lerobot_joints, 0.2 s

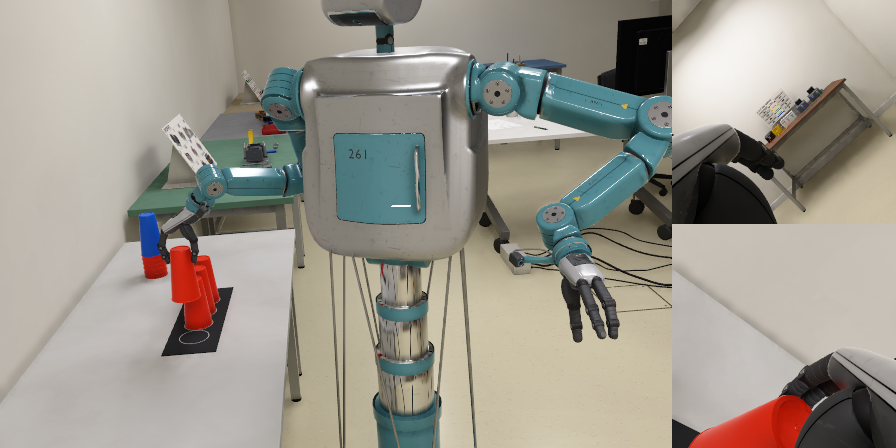R joints -40 0 57 129 12 -71 40, 72 -561 231, 0 0 -100, 18 -98 0, 52, tips 15 12 125, 22 79 125, 4 79 125. L joints -1 79 -42 125 -25 -66 112, 401 435 293, 45 21 -87, -78 -37 -50, 96, tips 15 12 123, 21 -106 124, 4 -106 125. Torso joints 454. Base. Camera 1471 456 826, -88 -37 -30, -36 93 -7
{"right_j1.pos": -39.8, "right_j2.pos": -0.4, "right_j3.pos": 57.2, "right_j4.pos": 128.7, "right_j5.pos": 11.8, "right_j6.pos": -71.1, "right_j7.pos": 39.6, "right_grip.pos": 54, "right_thumb_x.pos": 15.0, "right_thumb_y.pos": 12.3, "right_thumb_z.pos": 124.5, "right_index_x.pos": 21.5, "right_index_y.pos": 79.5, "right_index_z.pos": 125.2, "right_middle_x.pos": 4.2, "right_middle_y.pos": 78.8, "right_middle_z.pos": 125.3, "left_j1.pos": -1.3, "left_j2.pos": 78.9, "left_j3.pos": -42.1, "left_j4.pos": 124.6, "left_j5.pos": -25.0, "left_j6.pos": -65.8, "left_j7.pos": 111.6, "left_grip.pos": 100, "left_thumb_x.pos": 15.2, "left_thumb_y.pos": 12.0, "left_thumb_z.pos": 123.1, "left_index_x.pos": 21.2, "left_index_y.pos": -105.6, "left_index_z.pos": 124.2, "left_middle_x.pos": 4.1, "left_middle_y.pos": -106.2, "left_middle_z.pos": 125.3, "t1.pos": 453.6, "forward.pos": 0.0, "left.pos": 0.0, "turn_left.pos": 0.0}

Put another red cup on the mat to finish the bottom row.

{"right_j1.pos": -41.3, "right_j2.pos": 0.8, "right_j3.pos": 49.7, "right_j4.pos": 119.7, "right_j5.pos": 6.4, "right_j6.pos": -61.3, "right_j7.pos": 46.3, "right_grip.pos": 39, "right_thumb_x.pos": 15.2, "right_thumb_y.pos": 17.6, "right_thumb_z.pos": 124.2, "right_index_x.pos": 21.4, "right_index_y.pos": 76.2, "right_index_z.pos": 124.9, "right_middle_x.pos": 4.2, "right_middle_y.pos": 77.7, "right_middle_z.pos": 125.1, "left_j1.pos": -1.3, "left_j2.pos": 79.1, "left_j3.pos": -42.1, "left_j4.pos": 124.9, "left_j5.pos": -24.9, "left_j6.pos": -65.9, "left_j7.pos": 111.6, "left_grip.pos": 100, "left_thumb_x.pos": 15.2, "left_thumb_y.pos": 11.9, "left_thumb_z.pos": 123.1, "left_index_x.pos": 21.2, "left_index_y.pos": -105.6, "left_index_z.pos": 124.3, "left_middle_x.pos": 4.1, "left_middle_y.pos": -106.1, "left_middle_z.pos": 125.3, "t1.pos": 452.6, "forward.pos": -0.1, "left.pos": 0.0, "turn_left.pos": 0.0}
